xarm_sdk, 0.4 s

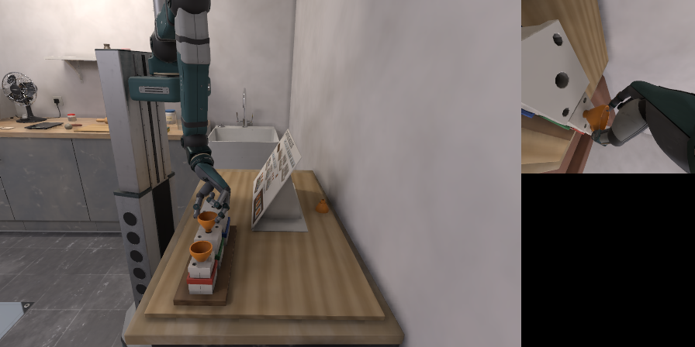R 352 -372 166, -7 -71 -70, 100 -10 -1, 29, tips 16 17 125, 15 77 125, 7 45 63. Base. Camera 626 -952 528, -21 91 -36, 97 24 2
arm.set_servo_cartesian([351.6, -371.7, 166.1, -179.5, 45.9, 84.9])
arm.set_gripper_position(258)
arm.move_thumb(15.8, 16.8, 124.5)
arm.move_index(15.1, 76.9, 125.4)
arm.move_middle(6.6, 44.8, 63.0)
base.move(0.0, 0.0, 0.0)

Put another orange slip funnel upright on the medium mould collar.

arm.set_servo_cartesian([351.6, -371.8, 162.1, -179.6, 45.8, 84.9])
arm.set_gripper_position(122)
arm.move_thumb(16.8, 27.6, 123.3)
arm.move_index(16.1, 66.4, 124.2)
arm.move_middle(6.6, 44.9, 63.1)
